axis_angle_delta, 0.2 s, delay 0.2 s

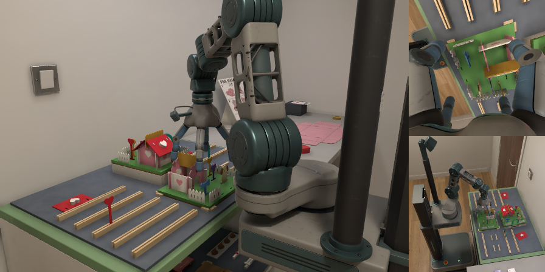R 388 -27 139, 0 0 -100, 47 -88 0, 153, tips 0 -85 158, 86 0 158, 0 86 158, -87 0 158. Base. Camera -152 761 470, 54 -80 -27, -83 -56 0

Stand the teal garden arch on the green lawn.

position: 1.3 -2.1 7.1; rotation: -0.04 -0.05 1.00 2.4; gripper: 11.7; thumb: 0.0 1.9 0.0; index: -1.9 0.0 -0.1; middle: 0.0 -1.8 0.0; ring: 1.7 0.0 -0.1
base: 0.0 0.0 0.0
